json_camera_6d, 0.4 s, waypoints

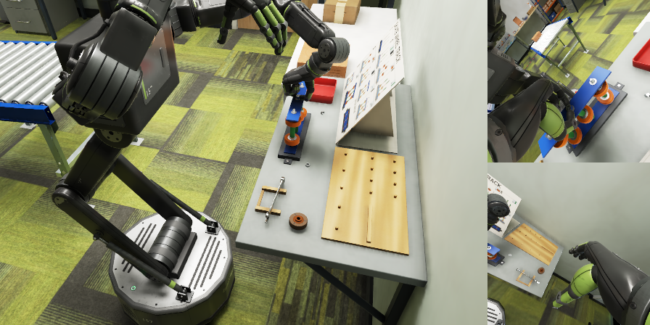R 14 -234 739, 3 74 67, 96 16 -22, 96, tips 15 -12 123, 21 106 124, 4 106 125, -13 107 122, -28 104 102. L 165 -195 1193, 2 75 66, 81 37 -45, 3, tips 19 -33 107, 19 -58 107, 7 -45 63, -10 -42 56, -22 -42 51. Base. Camera 1599, -3 -75 -67
{"right": {"position": [0.014, -0.234, 0.739], "rotation": [0.274, -0.648, 0.711, 0.961, 0.162, -0.223], "gripper": 0.096, "thumb": [0.015, -0.012, 0.123], "index": [0.021, 0.106, 0.124], "middle": [0.004, 0.106, 0.125], "ring": [-0.013, 0.107, 0.122], "little": [-0.028, 0.104, 0.102]}, "left": {"position": [0.165, -0.195, 1.193], "rotation": [0.581, -0.546, 0.604, 0.814, 0.368, -0.450], "gripper": 0.003, "thumb": [0.019, -0.033, 0.107], "index": [0.019, -0.058, 0.107], "middle": [0.007, -0.045, 0.063], "ring": [-0.010, -0.042, 0.056], "little": [-0.022, -0.042, 0.051]}, "base": [0.000, 0.000, 0.000]}

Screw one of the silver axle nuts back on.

{"right": {"position": [0.014, -0.234, 0.738], "rotation": [0.274, -0.648, 0.711, 0.961, 0.161, -0.224], "gripper": 0.096, "thumb": [0.015, -0.012, 0.123], "index": [0.021, 0.106, 0.124], "middle": [0.004, 0.106, 0.125], "ring": [-0.013, 0.107, 0.122], "little": [-0.028, 0.104, 0.102]}, "left": {"position": [0.165, -0.195, 1.194], "rotation": [0.580, -0.556, 0.595, 0.814, 0.367, -0.451], "gripper": 0.012, "thumb": [0.017, -0.028, 0.106], "index": [0.018, -0.065, 0.107], "middle": [0.007, -0.044, 0.069], "ring": [-0.010, -0.041, 0.060], "little": [-0.021, -0.039, 0.057]}, "base": [0.000, 0.000, 0.000]}
